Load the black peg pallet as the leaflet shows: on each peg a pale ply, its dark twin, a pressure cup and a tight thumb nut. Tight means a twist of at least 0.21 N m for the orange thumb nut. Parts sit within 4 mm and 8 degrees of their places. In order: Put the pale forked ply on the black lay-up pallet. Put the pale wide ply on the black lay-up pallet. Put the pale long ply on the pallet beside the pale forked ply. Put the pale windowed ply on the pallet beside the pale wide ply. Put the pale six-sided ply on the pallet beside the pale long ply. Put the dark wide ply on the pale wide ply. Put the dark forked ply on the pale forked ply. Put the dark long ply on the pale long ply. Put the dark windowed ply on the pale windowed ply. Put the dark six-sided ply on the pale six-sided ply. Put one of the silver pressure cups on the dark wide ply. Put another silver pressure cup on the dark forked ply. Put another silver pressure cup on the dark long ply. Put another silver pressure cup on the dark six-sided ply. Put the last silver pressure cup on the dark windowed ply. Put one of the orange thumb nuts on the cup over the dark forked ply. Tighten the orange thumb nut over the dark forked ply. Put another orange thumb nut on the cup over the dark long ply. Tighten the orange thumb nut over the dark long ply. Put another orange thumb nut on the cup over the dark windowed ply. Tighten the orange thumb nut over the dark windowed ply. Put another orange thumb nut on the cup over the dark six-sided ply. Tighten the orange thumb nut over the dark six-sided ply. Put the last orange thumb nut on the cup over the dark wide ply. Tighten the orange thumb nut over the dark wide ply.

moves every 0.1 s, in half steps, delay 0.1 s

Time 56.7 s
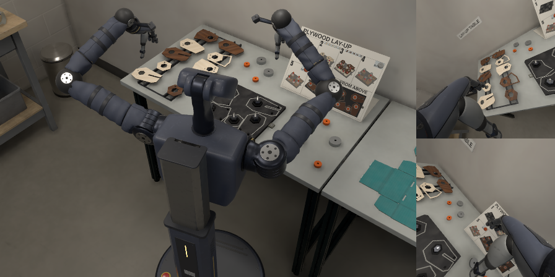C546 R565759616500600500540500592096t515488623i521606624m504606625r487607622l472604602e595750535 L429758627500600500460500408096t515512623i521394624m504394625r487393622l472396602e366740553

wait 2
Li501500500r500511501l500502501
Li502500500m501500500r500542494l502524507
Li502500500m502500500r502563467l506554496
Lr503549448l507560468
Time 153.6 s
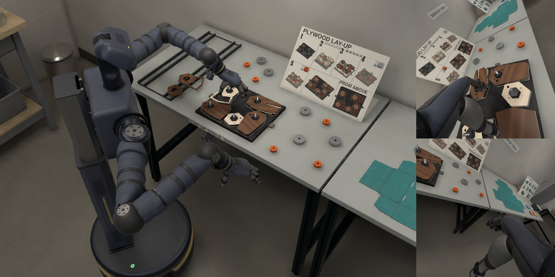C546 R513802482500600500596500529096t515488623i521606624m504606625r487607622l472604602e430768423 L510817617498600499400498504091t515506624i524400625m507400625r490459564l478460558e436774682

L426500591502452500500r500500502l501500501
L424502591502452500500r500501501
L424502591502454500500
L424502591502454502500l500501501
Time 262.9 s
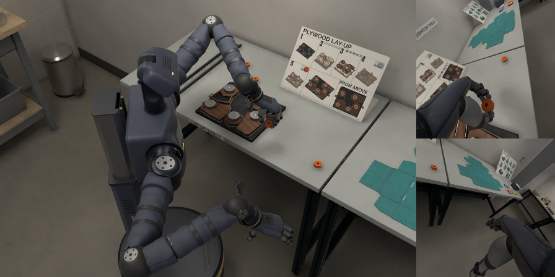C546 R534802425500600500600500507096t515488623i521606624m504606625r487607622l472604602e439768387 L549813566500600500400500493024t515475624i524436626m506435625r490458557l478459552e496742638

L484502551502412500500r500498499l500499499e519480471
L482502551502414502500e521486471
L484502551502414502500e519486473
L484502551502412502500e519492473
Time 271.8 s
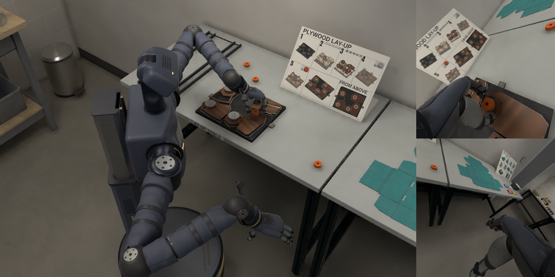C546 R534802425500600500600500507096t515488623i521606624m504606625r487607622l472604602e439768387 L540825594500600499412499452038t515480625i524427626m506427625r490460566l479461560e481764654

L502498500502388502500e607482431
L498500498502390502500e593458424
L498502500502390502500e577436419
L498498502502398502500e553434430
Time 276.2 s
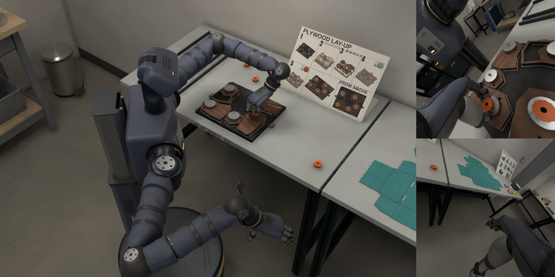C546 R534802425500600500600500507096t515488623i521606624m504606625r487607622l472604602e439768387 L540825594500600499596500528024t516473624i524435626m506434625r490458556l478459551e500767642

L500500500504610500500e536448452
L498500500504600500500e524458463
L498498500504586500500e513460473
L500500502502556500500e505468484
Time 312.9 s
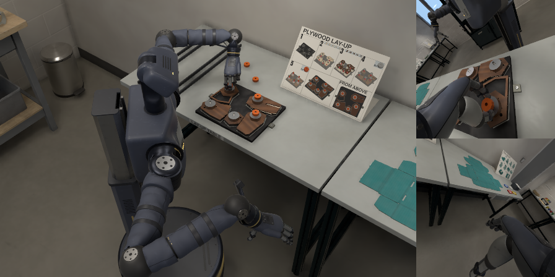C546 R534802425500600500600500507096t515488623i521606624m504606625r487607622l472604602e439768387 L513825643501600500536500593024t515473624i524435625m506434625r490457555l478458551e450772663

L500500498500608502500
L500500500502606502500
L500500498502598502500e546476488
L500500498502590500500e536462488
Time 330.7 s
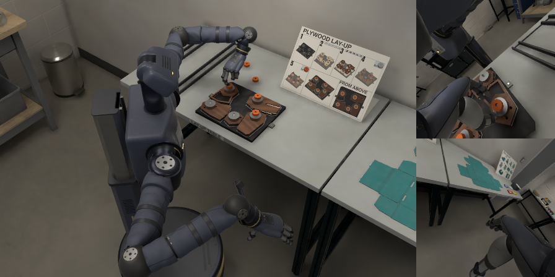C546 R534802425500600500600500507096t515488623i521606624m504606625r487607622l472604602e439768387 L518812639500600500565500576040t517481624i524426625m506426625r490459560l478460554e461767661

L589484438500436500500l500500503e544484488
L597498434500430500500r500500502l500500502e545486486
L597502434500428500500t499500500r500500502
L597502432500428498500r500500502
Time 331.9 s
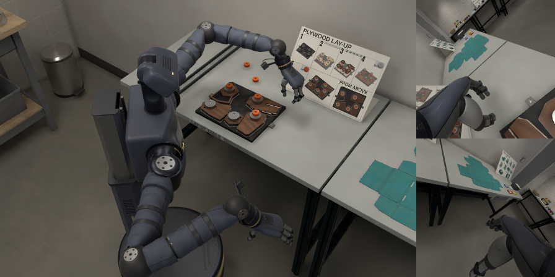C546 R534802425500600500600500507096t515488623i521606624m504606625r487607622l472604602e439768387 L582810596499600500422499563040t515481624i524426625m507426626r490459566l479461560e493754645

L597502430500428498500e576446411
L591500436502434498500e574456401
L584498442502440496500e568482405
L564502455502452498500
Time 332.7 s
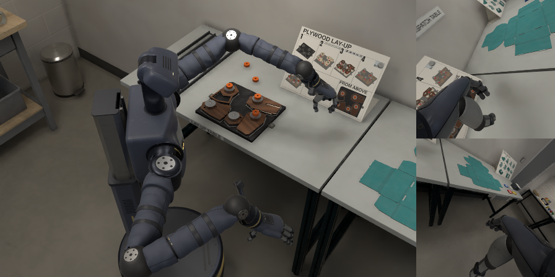C546 R534802425500600500600500507096t515488623i521606624m504606625r487607622l472604602e439768387 L609810578500600500400500502040t515481624i524426625m507426626r490459566l479461560e515746617

hold
hold
B500500505
B500500516
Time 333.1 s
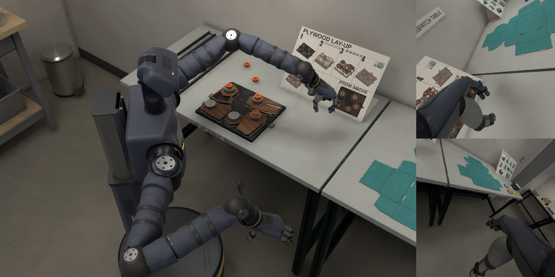C546 R534802425500600500600500507096t515488623i521606624m504606625r487607622l472604602e439768387 L609810578500600500400500502040t515481624i524426625m507426626r490459566l479461560e515746617

B500500531
R502498504 L498500506 B500500544
B500500554
R500500504 B500500562
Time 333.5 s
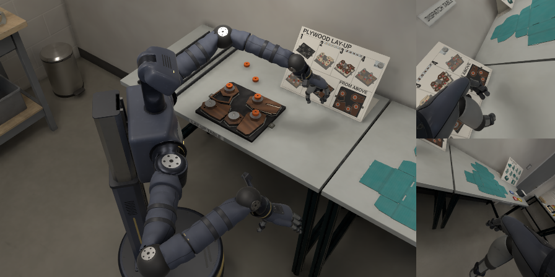C546 R546802439500600500598500520096t515488623i521606624m504606625r487607622l472604602e457768389 L600810601500600500401500489040t515481624i524426625m507426626r490459566l479461560e502746627

B500500568
L498500502 B500500572
R500498502 L498500502500498500500 B500500573
B501500572
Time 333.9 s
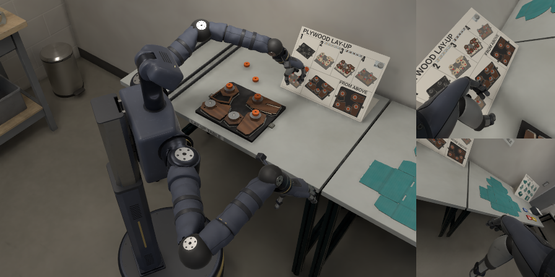C546 R561802466500600500591500540096t515488623i521606624m504606625r487607622l472604602e485768397 L579810636500600500406500467040t515481624i524426625m507426626r490459566l479461560e477746640

B501500568
B500500561
R500500498 B500500551
R498500496 L500498498 B500500540
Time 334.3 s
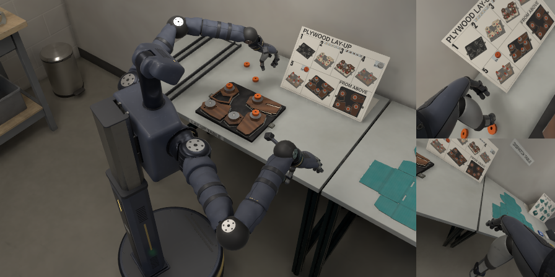C546 R570802492500600500582500557096t515488623i521606624m504606625r487607622l472604602e508768410 L555811661500600500414500450040t515481624i524426625m507426626r490459566l479461560e454746646

B500500528
L504500496 B500500515
R500500496 L504500496500502500500
hold
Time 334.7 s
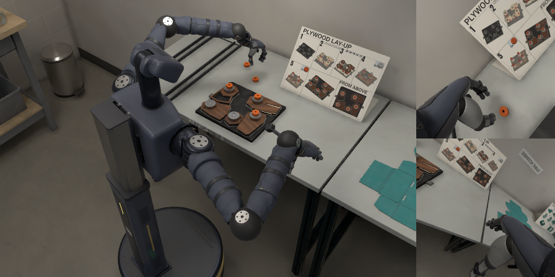C546 R571802499500600500579500561096t515488623i521606624m504606625r487607622l472604602e514768414 L547811668500600500416500445040t515481624i524426625m507426626r490459566l479461560e448746647

hold
hold
hold
L500500500e498508504
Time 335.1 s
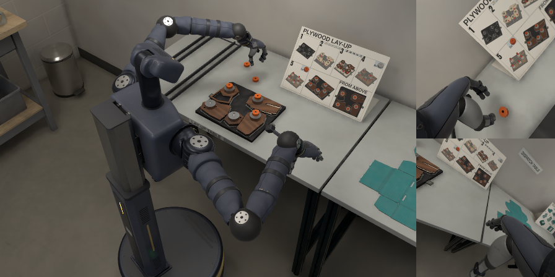C546 R571802499500600500579500561096t515488623i521606624m504606625r487607622l472604602e514768414 L548811668500600500416500446040t515481624i524426625m507426626r490459566l479461560e448746647

Le495526512
Le493538516
Le493544516
Le495546514
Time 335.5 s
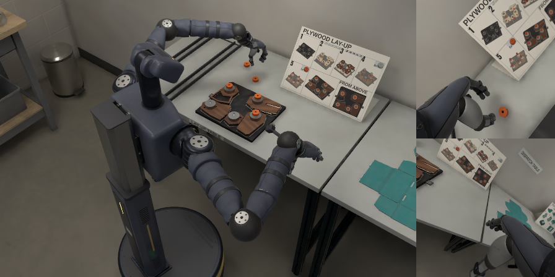C546 R571802499500600500579500561096t515488623i521606624m504606625r487607622l472604602e514768414 L548810667500600500416500446040t515481624i524426625m507426626r490459566l479461560e447751649

Le497546512
Le498548510
Le500548508
Le502542504
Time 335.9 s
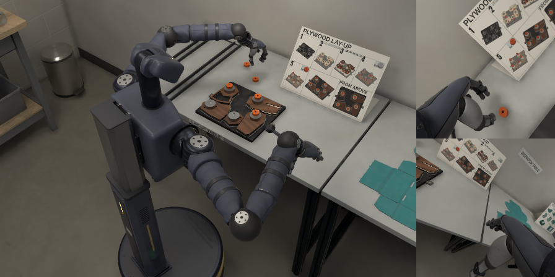C546 R571802499500600500579500561096t515488623i521606624m504606625r487607622l472604602e514768414 L548810667500600500416500446040t515481624i524426625m507426626r490459566l479461560e446762652

Le500546502
Le506546500
hold
hold
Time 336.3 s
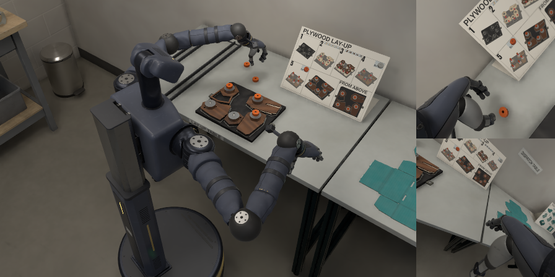C546 R571802499500600500579500561096t515488623i521606624m504606625r487607622l472604602e514768414 L548811667500600500416500446040t515481624i524426625m507426626r490459566l479461560e447771653

hold
hold
hold
L498514502500506500500i500499500m500498500
L498528502500512500500
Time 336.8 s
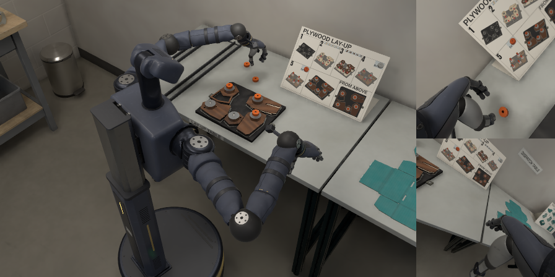C546 R571802499500600500579500561096t515488623i521606624m504606625r487607622l472604602e514768414 L548811667500600500416500446040t515481624i524426625m507426626r490459566l479461560e446773653

L498540502m500499500
L500546500
L500548500
L500546500
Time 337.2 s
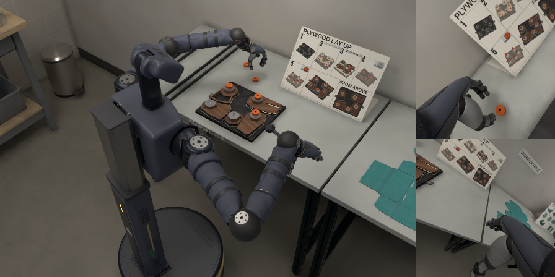C546 R571802499500600500579500561096t515488623i521606624m504606625r487607622l472604602e514768414 L547820668500600500413500450042t515481624i524425625m507425626r490459566l479461560e446778653

L500538500
L500530500
L500516500
hold
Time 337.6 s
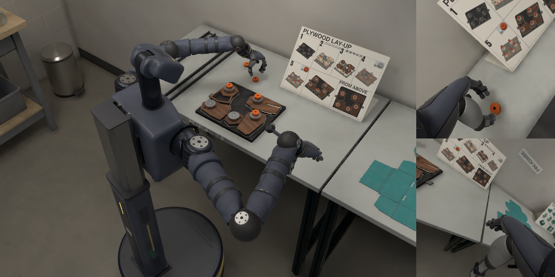C546 R571802499500600500579500561096t515488623i521606624m504606625r487607622l472604602e514768414 L548827668500600500413500450042t515481624i524425625m507425626r490459566l479461560e445781653

hold
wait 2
L498500500
hold
hold
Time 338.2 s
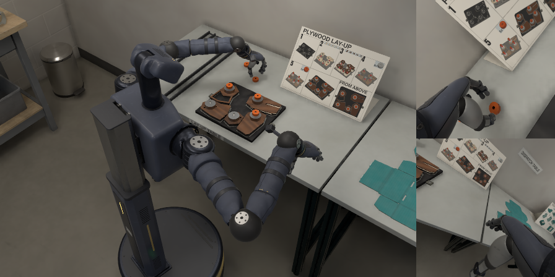C546 R571802499500600500579500561096t515488623i521606624m504606625r487607622l472604602e514768414 L547828668500600500413500450042t515481624i524425625m507425626r490459566l479461560e445781653

hold
L498516500500502500500
L496532502
L496536502
L498528500
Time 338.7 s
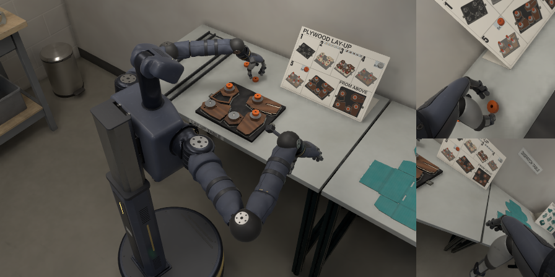C546 R571802499500600500579500561096t515488623i521606624m504606625r487607622l472604602e514768414 L547832668500600500413500451042t515481624i524425625m507425626r490459566l479461560e445784653

L500522500
L500514500
hold
L500502500
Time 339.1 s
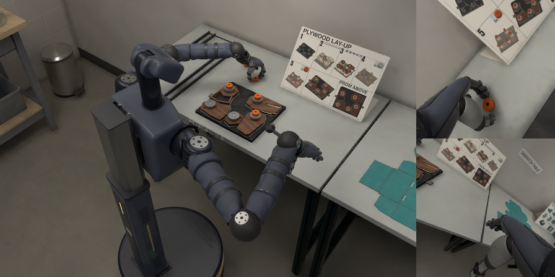C546 R571802499500600500579500561096t515488623i521606624m504606625r487607622l472604602e514768414 L547837668500600500413500451042t515481624i524425625m507425626r490459566l479461560e445785653

hold
hold
Lt500496500i500504500m500505500
Lt500495500i500505500m500506500
Lt500495500i500505500m500506500
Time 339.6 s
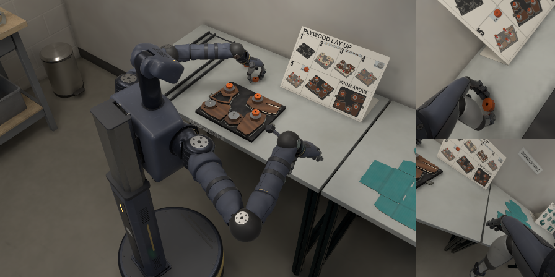C546 R571802499500600500579500561096t515488623i521606624m504606625r487607622l472604602e514768414 L547837668500600500413500451037t515479624i524427625m507427626r490459566l479461560e445786652

Lt500496500i500505500m500506500
Lt500496500i500505500m500506500
Lt500496500i500505500m500506500
Lt499500500i500501500m500502499
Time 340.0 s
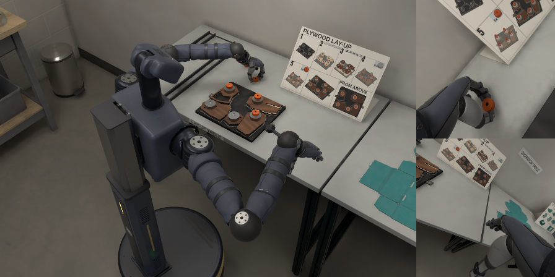C546 R571802499500600500579500561096t515488623i521606624m504606625r487607622l472604602e514768414 L547837668500600500413500451027t515475625i524433626m507434626r490459566l479461560e445786652

Lt500493498i499502499m500504498r500500499l500500499
Lt501486496i499505498m499506497r500500497l501500497
Lt502481495i499508498m499508497
L500496500t501483496r500500497l501499497
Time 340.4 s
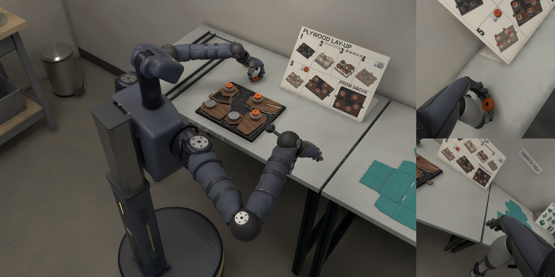C546 R571802499500600500579500561096t515488623i521606624m504606625r487607622l472604602e514768414 L547837668500600500413500451024t515474624i524434625m506435625r490460563l479461557e445786652

L500472500m500509497r500500497
L500442498500498500500l500500498
L498416492500496500500i498508498r500500497l500500498
L493404480500490500500
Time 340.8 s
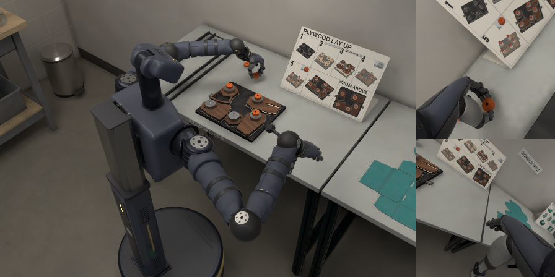C546 R571802499500600500579500561096t515488623i521606624m504606625r487607622l472604602e514768414 L547826667500600500414500450024t515474624i524434625m506435626r490460560l479460554e445781653

L478420451500474500500r500499497l500499498e492456506
L465448419500456500500e494462504
L456476400500446502500
L453494388498440502500r499499498l500499499
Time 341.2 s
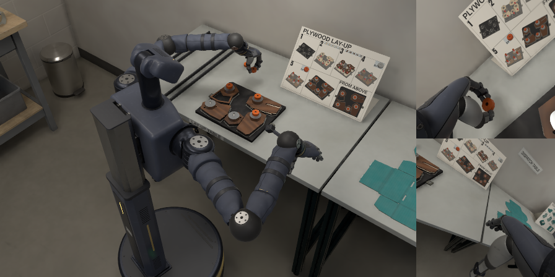C546 R571802499500600500579500561096t515488623i521606624m504606625r487607622l472604602e514768414 L540813651500600500432500427024t515474624i523434625m506435626r490459558l479460552e444774654

L451500384498438502500
L451502384500438502500e557494470
Re498496498 L451502384500438502500e564470461
L451500384500438502500e566444453
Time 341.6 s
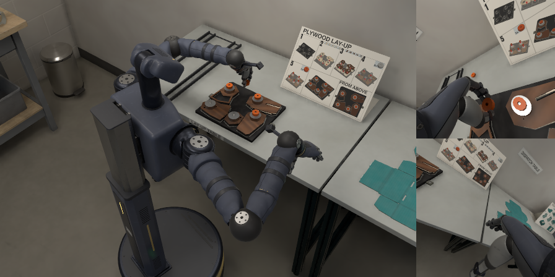C546 R571802499500600500579500561096t515488623i521606624m504606625r487607622l472604602e514768414 L529813626501600500473500404024t515474624i523434625m506435626r490458556l478459552e455771648

L451502384498438504500e570432441
L451504386498440504500e565428433
L454508398500444502500e557438432
L460518414500452502500e547454436
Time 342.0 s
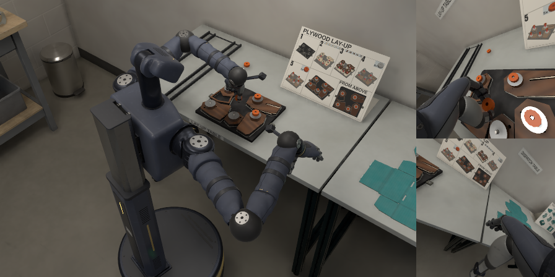C546 R571802499500600500579500561096t515488623i521606624m504606625r487607622l472604602e514768414 L519814602501600501517501401024t515474624i523434625m506435626r490458556l478459552e469756634

L476530447498470502500e530472455
L491538478498488502500e515486475
L498526496e506494490
L500510500
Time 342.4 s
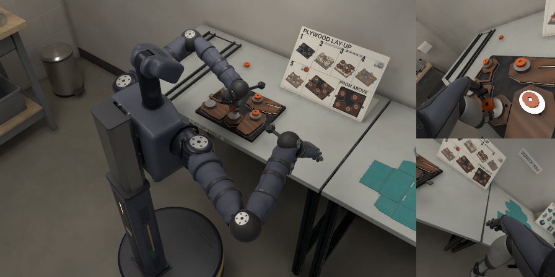C546 R571802499500600500579500561096t515488623i521606624m504606625r487607622l472604602e514769414 L516820595501600501530501405024t515474624i523434625m506435626r490458556l478459552e474752628

hold
hold
hold
hold
L498508500e502494496
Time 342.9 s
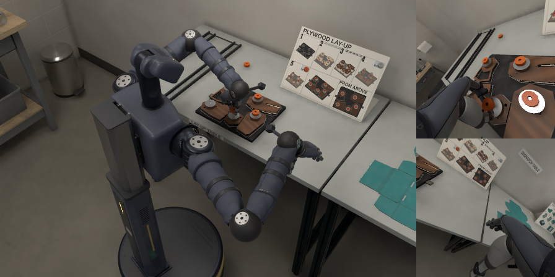C546 R571802499500600500579500561096t515488623i521606624m504606625r487607622l472604602e514769414 L516820595500600500530500405024t515474624i523434625m506435626r490458556l478459552e474752628

L498516500e502494496
L498518500e504492492
L500516500e504494492
L500510500e502496496
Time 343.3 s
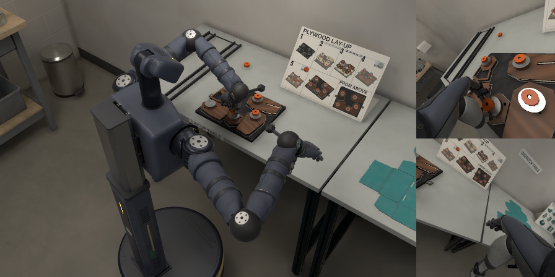C546 R571802499500600500579500561096t515488623i521606624m504606625r487607622l472604602e514768414 L516823595500600500530500405024t515474624i523434625m506435626r490458556l478459552e474751627

hold
hold
hold
L500500500500522500500e492480500
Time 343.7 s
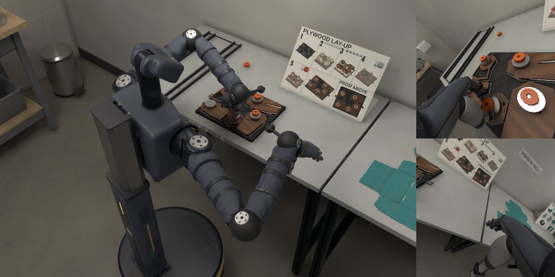C546 R571802499500600500579500561096t515488623i521606624m504606625r487607622l472604602e514768414 L516824595500600500530500405024t515474624i523434625m506435626r490458556l478459552e474750626

L498500502500548500500
L500500502498576500500
L500500502498598500500e456478540
L500500502500608500500
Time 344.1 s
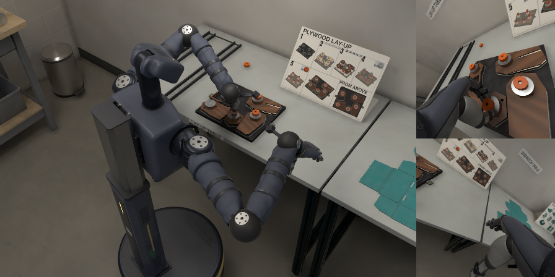C546 R571802499500600500579500561096t515488623i521606624m504606625r487607622l472604602e514768414 L516824595500600499476499403024t516474624i523434625m506435626r490458556l478459552e468745631

L500500500500610500500t499483496m500508497r500499499l500499499e432486557
L500500500500610500500
L500500500500610500500e415502562
L500502500500608500500
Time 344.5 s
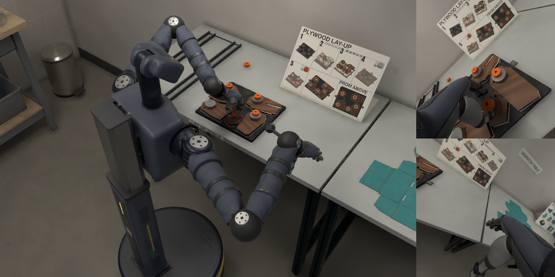C546 R571802499500600500579500561096t515488623i521606624m504606625r487607622l472604602e514768414 L516824595499600500411499454024t515474625i523434625m506435626r490457555l478458551e451743644

L498502500498602500500e422506543
L500500500498586500500
L500502500498568500500
L500502500498560500500
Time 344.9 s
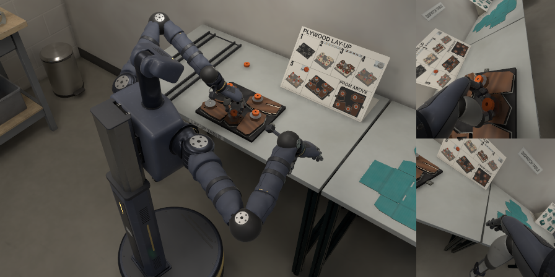C546 R571802499500600500579500561096t515488623i521606624m504606625r487607622l472604602e514768414 L516824595499600501402499518024t514473624i523434625m506434626r490457555l478458551e439743650

L500500502498558500500
L500500500500554498500
L500500500500554498500e491556524
L500500500500554500500t502484495e493594532
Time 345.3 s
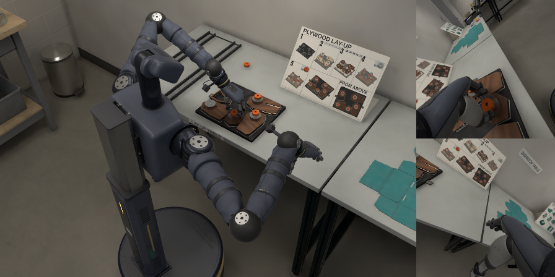C546 R571802499500600500579500561096t515488623i521606624m504606625r487607622l472604602e514768414 L516824595500600501418500557024t514474625i523435625m506435626r490457555l478458551e436748653

L500500500500558500500e501600524
L500500500500570500500e516612511
L500500500500584500500e534610499
L500502500500596500500
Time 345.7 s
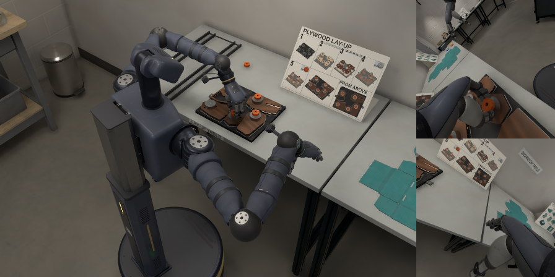C546 R571802499500600500579500561096t515488623i521606624m504606625r487607622l472604602e514769414 L516824595500600500450499587024t515474624i523434625m506435626r490457555l478458551e437765656

L500502500500606500500
L500500500500610500500
L500500500502612500500e588498446
L498502500502612500500e582482442
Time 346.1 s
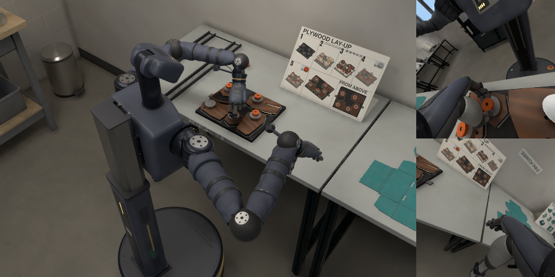C546 R571802499500600500579500561096t515488623i521606624m504606625r487607622l472604602e514768414 L516824595500600500538500592024t515474624i523434625m506435626r490457555l478458551e457776647

L498502500502610500500
Re500498502 L500500500502610500500e567468439
L500500500502612498500e557432439
L498500500504612498500e546422442
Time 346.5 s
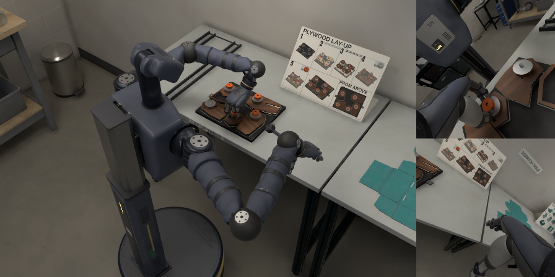C546 R571802499500600500579500561096t515488623i521606624m504606625r487607622l472604602e514767414 L516824595500600498590500543024t515474624i523435625m506436625r490457555l478458551e469773637

L498500500504610500500e534446451
L500500502504602500500
L500500502502588498500e511462476
L498500502502560498500e505458482
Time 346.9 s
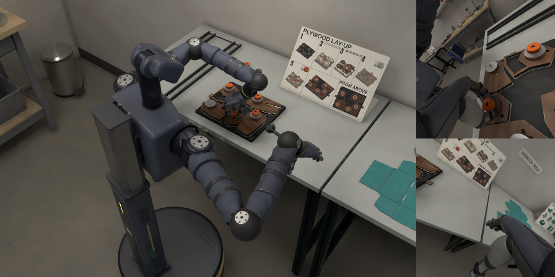C546 R571802499500600500579500561096t515488623i521606624m504606625r487607622l472604602e514768414 L516825594500600499594500466024t516474624i523434625m506436625r490457555l478458551e476762627

L498500500502526498500
L500500500502506500500t498483495m500507497
L500500502
hold
